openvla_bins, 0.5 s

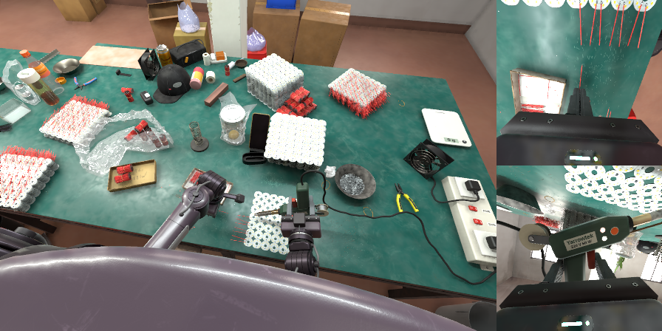R 171 114 724, 16 -70 70, -95 8 30, 54. L -125 160 827, -10 50 86, -26 82 -51, 0. Base. Head 12 58. Camera 1566, 0 -53 -85

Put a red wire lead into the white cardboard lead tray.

128 128 128 128 128 128 104 40 130 129 125 134 113 0 128 128 128 128 128
